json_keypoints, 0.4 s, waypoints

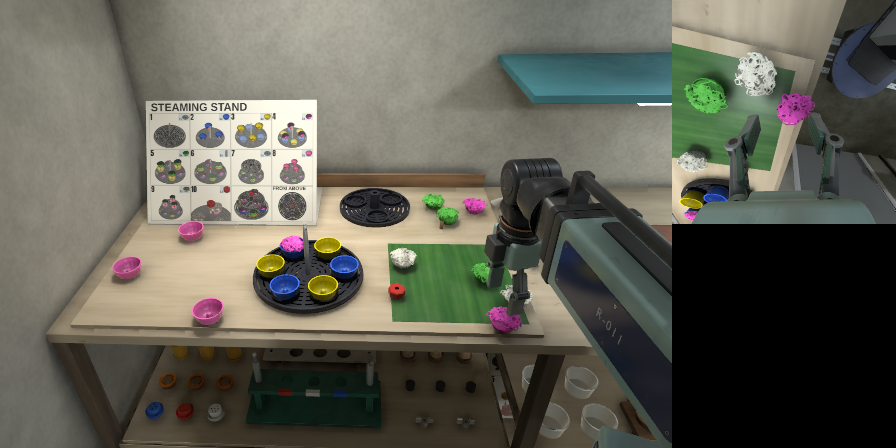R 273 -439 877, 1 -1 -100, -57 82 -1, 62. Base. Camera 272 268 1456, 35 -76 -55, -91 -40 -3
{"arm": {"points": [271.6, -437.6, 996.7, 296.1, -472.0, 877.2, 249.0, -405.1, 876.3]}, "base": [0.0, 0.0, 0.000]}

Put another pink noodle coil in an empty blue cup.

{"arm": {"points": [264.5, -425.2, 973.4, 288.3, -459.2, 853.6, 241.8, -391.8, 853.2]}, "base": [0.0, 0.1, 0.000]}
